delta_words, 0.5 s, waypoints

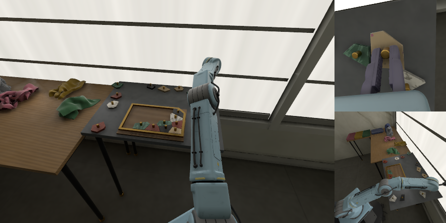R 239 533 894, 5 87 49, 100 0 -10, 12. Base. Head -27 40. Camera 1446, 0 64 77, 100 0 0

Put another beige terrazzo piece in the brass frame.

R left 78 up 18 near 72 ccw 32 close 4
